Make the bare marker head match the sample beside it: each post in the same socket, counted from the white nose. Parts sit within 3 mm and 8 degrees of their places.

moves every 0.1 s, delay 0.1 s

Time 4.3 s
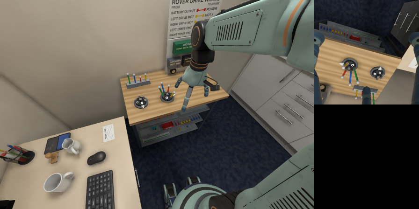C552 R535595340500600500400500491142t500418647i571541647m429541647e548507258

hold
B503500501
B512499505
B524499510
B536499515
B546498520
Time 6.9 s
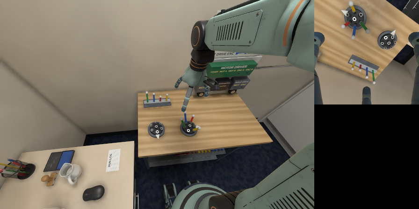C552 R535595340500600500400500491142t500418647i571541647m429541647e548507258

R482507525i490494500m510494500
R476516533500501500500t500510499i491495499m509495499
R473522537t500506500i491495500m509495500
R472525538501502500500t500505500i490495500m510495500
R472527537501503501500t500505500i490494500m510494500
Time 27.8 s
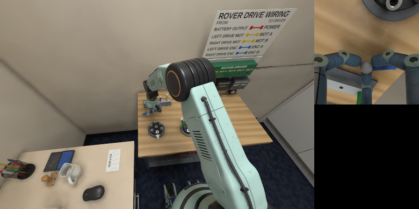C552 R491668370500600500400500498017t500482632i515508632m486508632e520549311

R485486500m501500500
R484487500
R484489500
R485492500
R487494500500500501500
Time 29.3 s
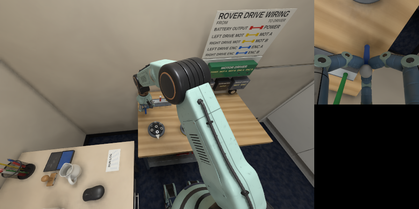C552 R479659370500600500400500499008t500487631i510506631m490505630e515547309

R500493500
R500490500m507497496
R500490500
R500490500t500505497
R500492500
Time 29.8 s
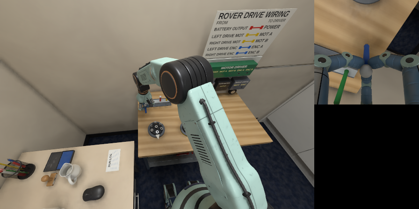C552 R479655370500600500400500499007t500487631i510505631m490505631e516546307

R500495500
hold
hold
hold
R504494498499500500500
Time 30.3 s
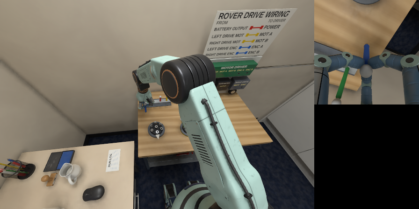C552 R479653370500600500400500499007t500487631i510505631m490505631e516544307

R510488495
R520485489497500503500
R529485485495500506500
R536487483492500509500
R538489481490500511500
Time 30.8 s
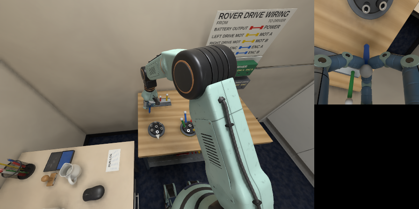C552 R489646365493600495400493499007t500487631i510505631m490505631e523537304

R538492479489500511500
R539494478490500511500
R535498480493500508500
R528502482495500504500
R517506487i494498497
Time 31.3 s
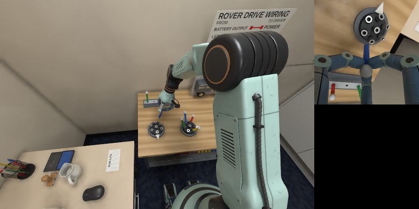C552 R507643354476595480403476501007t500487631i510505631m490505631e537530301

R508508491
R502505496
hold
hold
hold
R499502500
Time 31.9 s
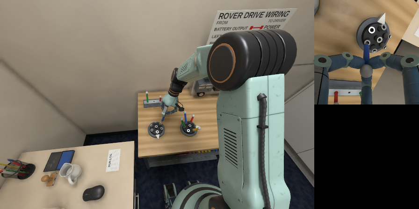C552 R511646350475594478403475502007t500488631i510506631m490506631e539529300

R498504500500500501500
R498505499
R498505499
R498505499
R499505499500500501500
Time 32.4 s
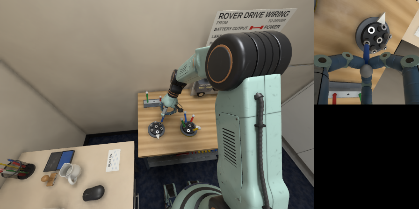C552 R510648350474594478403474502007t500488631i510506631m490506631e539530301

R499505499
R499505499
R498504499
R498504499
R499505499
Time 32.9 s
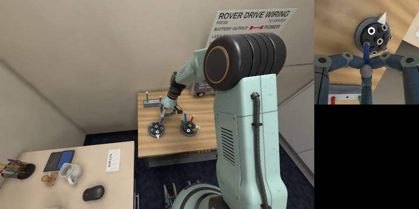C552 R510650349473594478404473502007t500488631i510506631m490506631e539531302

R499505499
R499505498
R499505498
hold
hold
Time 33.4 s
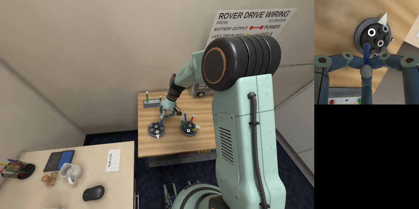C552 R509653348473594478404473502007t500488631i510506631m491506631e538532303

R500500500
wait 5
Rt500503498i497498498m504498497
Rt500501500i499500500m501500500
Rt500498500i502501500m498501500
Rt500496500i503502500m497502500
Rt500490500i508505500m491505500
Rt500484502i514508501m485508501
Rt500488502i511506501m488507501
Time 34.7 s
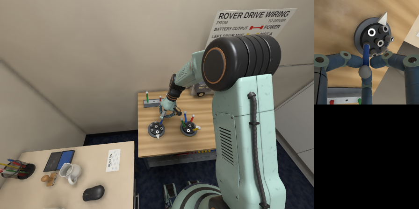C552 R509653348473594478404473502016t500483631i514508631m487508631e538532303

Rm493504501
Rt500499500
hold
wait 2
R501499501
R504495503
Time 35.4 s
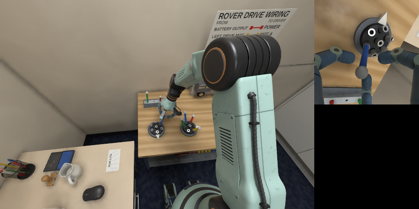C552 R509653348473594478404473502041t500471633i525514632m475514632e538532303

R507489506
R508482507
R503477513500500499500
R493477523
R483480533502499497500
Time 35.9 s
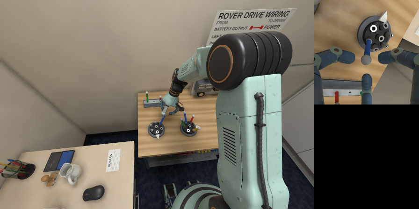C552 R512645352474594478404474502041t500471633i525514632m475514632e540530302

R474486539506498494500
R468490542508498491500
R466492542510498490500
R466494543511498489500t500503500i499499500m501499500
R465497543510498490500t500505498i496498498m504498498
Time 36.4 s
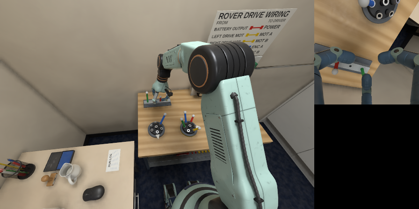C552 R499638373487598487401486497041t500471633i525514632m475514632e531538307

R466500541508498492500t500502500i499499500m501499500
R470504538506498495500t500503499i496498499m504498499
R477507530504499497500t500499501i501500501m500500501
R486509518
R493508509
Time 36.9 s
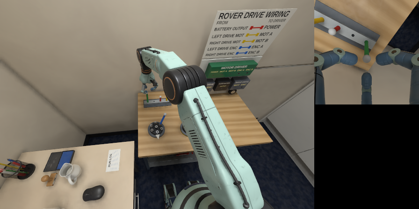C552 R483638394500600499400500493033t500475632i521512632m478512631e518560317

R498505504
hold
hold
R500500500
R500504500
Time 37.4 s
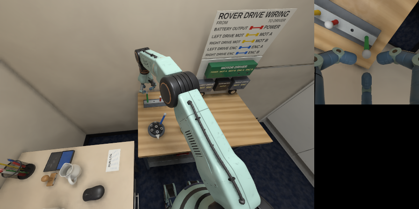C552 R481640396500600500400500493036t500474633i523513632m478513632e516565318

R499512500
R499519500
R500523500
R501523500t500505500i496498500m504498500
R500520500
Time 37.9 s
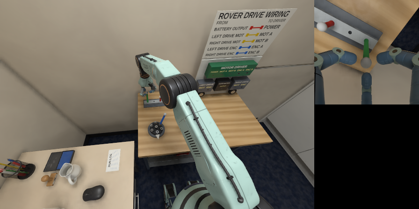C552 R481649396500600500400500493036t500474633i523513632m478513632e516567319

R500515500t500505500i496498500m504498500
R500507500t500503500i496498500m504498500
Rt500503500i496498500m504498500
Rt500503500i496498500m503498500
Rt500504500i496498500m504497500
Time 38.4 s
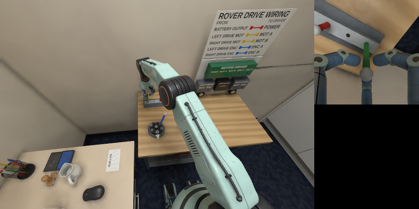C552 R481654397500600500400500493023t500481633i517510632m483510632e515570320

Rt500504499i496498500m504497500
Rt500504499i496498500m504498500
Rt500504500i496498500m504498500
Rt500499500i499500500m501500500
Rt500501499i497498498m504498498
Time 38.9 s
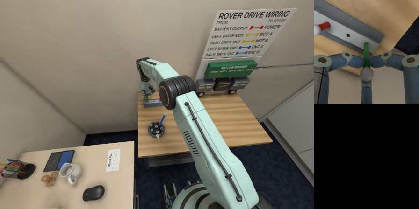C552 R481654397500600500400500493010t500487632i512507633m489507633e515570320

Rt500504497i494496495m507496495
Rt500506496i491495494m508495494
R500499500i492496495
R500495500t500505497m507496495
R500492500
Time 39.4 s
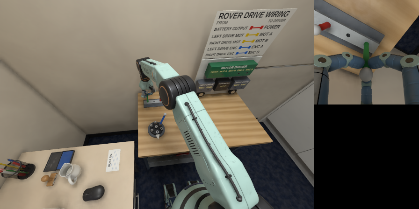C552 R481653397500600500400500493007t500487631i510506631m491505631e515570320

R500490500
R500490500
R500490500
R500493500
hold
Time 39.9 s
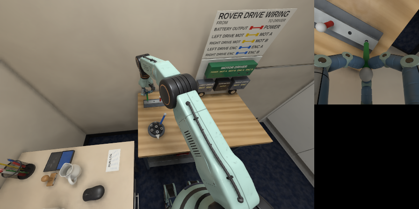C552 R481648397500600500400500493007t500487631i510506631m491505631e516568319

hold
hold
R502494495
R504488488499500500500
R508486477496500499500
R512487467492500499500
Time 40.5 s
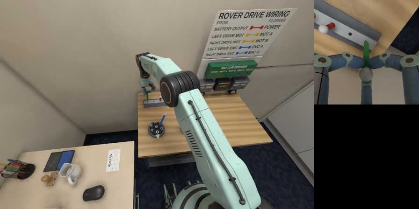C552 R482645394500600499400500493007t500487631i510506631m491505631e517562318

R514489462487500498500
R515492459484500497500
R515496458484500497500
R515499457484500497500
R514502460488500498500
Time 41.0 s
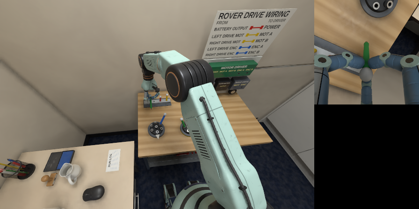C552 R488640375503598480400502492007t500487631i510506631m491505631e520550313

R511505466493500499500
R507507476
R504507487498500499500
R502505495
hold
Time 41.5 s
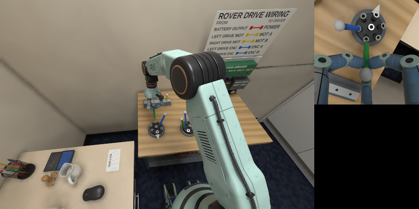C552 R494643358505594467400503492007t500487631i510506631m491505631e522544309

R500500500
hold
hold
R500502499
R501504498
R501505498
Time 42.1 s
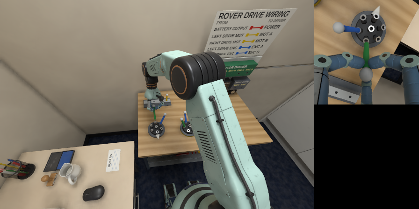C552 R495644357506594466400504492007t500487631i510506631m491505631e522544309

R501505498
R501505498
R500505498501500500500
R500505498
R500505498
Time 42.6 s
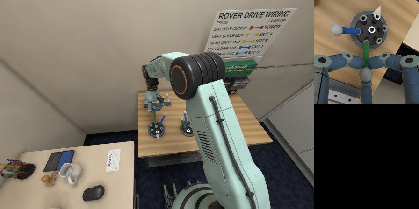C552 R495647355506594467400504492007t500487631i510506631m491505631e522544309

R501505498
R501505498
R500505498
R500505498
hold
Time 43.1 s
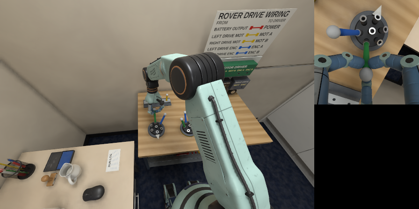C552 R495650354506594467400504492007t500487631i510506631m491505631e522544309

R500500500
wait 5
Ri493497496m506497496
Rt500502499i497498498m503498498
Rt500499500i501500500m499500500
Rt500497500i502501500m498501500
Rt500495500i504502500m496502500
Rt500487502i512507500m487507500
Rt500486501i513508501m486508501
Rt500491501
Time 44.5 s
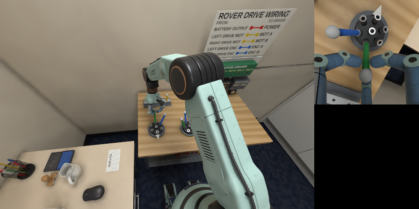C552 R495650354506594467400504492019t500481632i515508631m485508631e522544309

Rt500496500m495503501
Rt500499500
hold
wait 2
R500498503
R499495507
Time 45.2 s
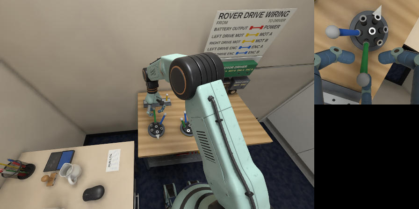C552 R495650354506594467400504492042t500471633i525514632m475514632e522544309

R498489509
R498482511
R501477516
R505475522501500501500
R513482531504501501500
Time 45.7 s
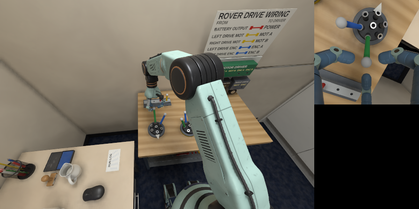C552 R495643359506594467400504492042t500471633i525515632m475514632e522545310

R521492539508501501500
R525501542512501502500
R527506542515502502500t500503500i498499500m502499500
R527511541515502502500t500503499i498499499m502499499
R526514540514502502500t500502500i499499500m501500500
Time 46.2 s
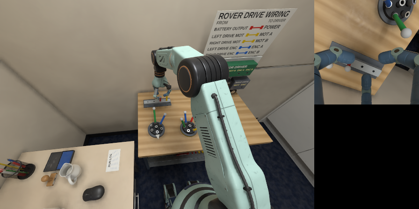C552 R504638379503598480400502494042t500471633i525515632m475514632e529548314

R525517538511501502500t500502499i498499499m502499499
R521519531507500501500t500504499i495497498m505497498
R514518521504500500500t500499500i500500501m501500500
R508515512t500498501m499501501
R504509505t500498501
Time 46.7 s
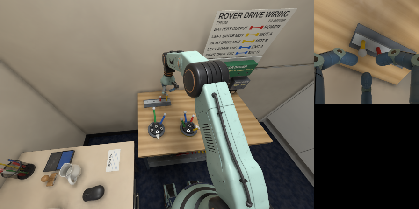C552 R517647399500600499400500497032t500476631i521512631m479512631e534556320

hold
R500501500
hold
hold
R499506500
R499514500501501501500
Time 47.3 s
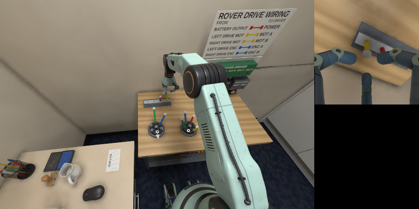C552 R519650401500600499400500497037t500474632i523513633m477513632e534558321

R499521500
R500523500500500500500t500503500i498499500m502499500
R500522500t500506500i495497500m504498500
R500520500
R500513500t500504500i495497500m504498500
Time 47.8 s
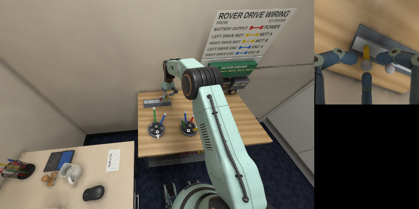C552 R518660401500600500400500497032t500476633i521512633m479512632e534563323

Rt500503500i495497500m504497500
Rm504497500
R500500500t500499500i499499499m500499500
Rt500501499i496498498m503498499
Rt500504500i495497500m504498500
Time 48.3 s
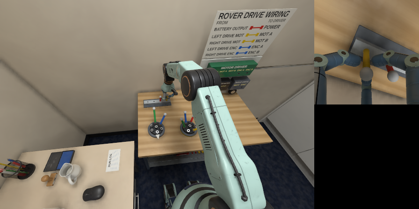C552 R518664401500600500400500497021t500480632i515509632m484509632e534564324

Ri496498500
Rt500504501i497498501m504498501
Rt500504500m503498500
Rt500500499i499499499m501499499
Rt500502498i495497497m504498497
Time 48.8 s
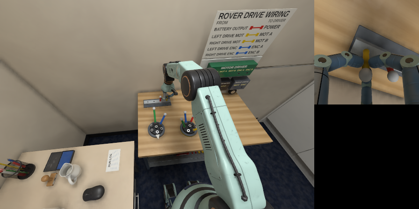C552 R518664401500600500400500497010t500486633i510506633m489506633e534564324

Rt500505496i492495494m507496494
Rt500506496i492495494m508496494
Ri493496495m507496495
R500497500t500505497m507496496
R500494500
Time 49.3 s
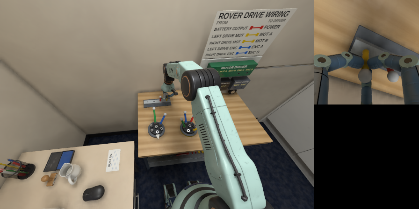C552 R518664401500600500400500497007t500487631i509505631m490506631e534564324

R500491500
R500490500
R500490500
R500491500
R500494500
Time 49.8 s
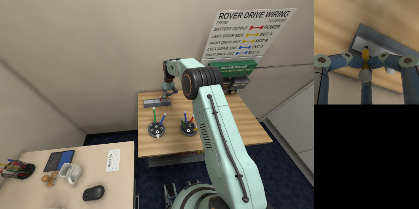C552 R518659401500600500400500497007t500487631i509505631m490506631e534562323

hold
hold
R501493495
R502485488
R500478478501500499500
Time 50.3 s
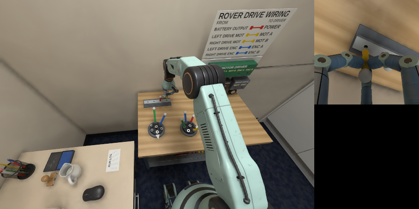C552 R519656399500600500400500497007t500487631i509505631m490506631e534560322

R497474470
R493471463502500498500
R489472458502500497500
R485476456503500496500
R482480456504500495500
